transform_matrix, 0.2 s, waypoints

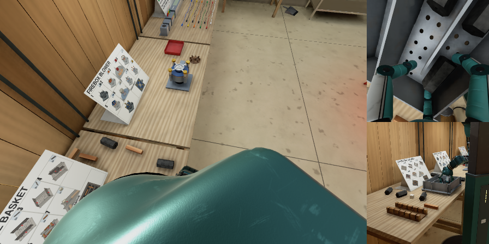R 122 179 61, 15 11 -98, -79 -58 -19, 92, tips 0 -35 152, 56 32 152, -55 32 152. Base. Camera 80 -46 850, 38 -35 -86, -67 -74 0
matrix: 0.590 -0.793 0.151 0.122 -0.807 -0.579 0.113 0.179 -0.002 -0.189 -0.982 0.061; gripper: 0.092; thumb: 0.000 -0.035 0.152; index: 0.056 0.032 0.152; middle: -0.055 0.032 0.152
base: 0.000 0.000 0.000

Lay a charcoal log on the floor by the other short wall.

matrix: 0.590 -0.795 0.141 0.122 -0.807 -0.575 0.133 0.179 -0.025 -0.193 -0.981 0.062; gripper: 0.094; index: 0.057 0.032 0.152; middle: -0.056 0.032 0.152
